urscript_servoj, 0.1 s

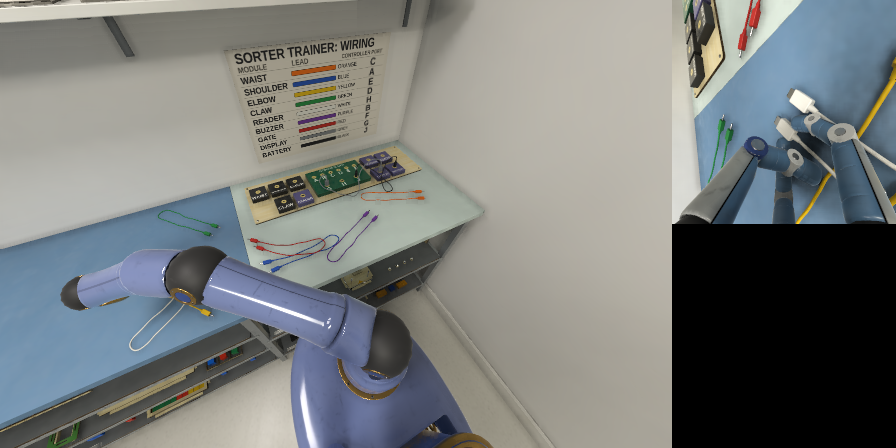R joints -48 64 15 55 -53 90 -49, 506 355 18, 36 -61 -71, -36 61 -71, 27, tips 0 28 102, 17 8 146, -16 8 146. Torso joints 454. Base. Camera 9 118 654, 57 -28 -77, -44 -90 0
servoj([-0.8407, 1.1132, 0.2663, 0.9602, -0.9183, 1.5769, -0.8607])
rq_move(206)
set_thumb([0.000, 0.028, 0.102])
set_index([0.017, 0.008, 0.146])
set_middle([-0.016, 0.008, 0.146])
set_torso([0.454])
set_base([0.000, 0.000, 0.0000])

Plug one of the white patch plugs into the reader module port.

servoj([-0.8408, 1.1164, 0.2662, 0.9573, -0.9182, 1.5764, -0.8615])
rq_move(201)
set_index([0.016, 0.011, 0.148])
set_middle([-0.018, 0.011, 0.148])
set_base([0.000, 0.000, -0.0001])
